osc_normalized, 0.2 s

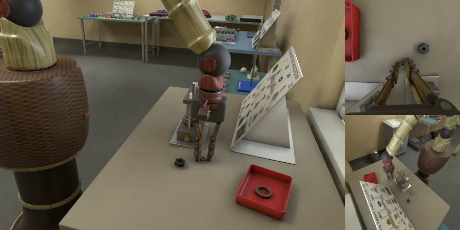R 619 -277 822, 0 0 -100, -96 28 0, 18. Base. Camera 495 -913 1263, 4 89 -44, 100 -3 3

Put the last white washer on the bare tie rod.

[0.006, -0.003, 0.095, 0.000, 0.000, 0.000, 0.85, 0.000, 0.000, 0.000]
